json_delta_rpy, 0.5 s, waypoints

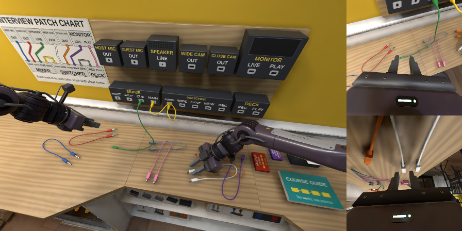R 439 -104 38, -10 64 -76, -99 -15 0, 27. L 550 293 227, 47 -33 -82, -57 -82 0, 28. Base. Head -2 44. Camera 138 -3 657, 72 -3 -70, -4 -100 0

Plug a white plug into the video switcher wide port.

{"right": {"position": {"x": 0.4, "y": 0.5, "z": -20.0}, "rotation": {"roll": -0.1, "pitch": -0.4, "yaw": 0.0}, "grip": 0.22}, "left": {"position": {"x": -0.1, "y": 0.0, "z": 0.1}}}
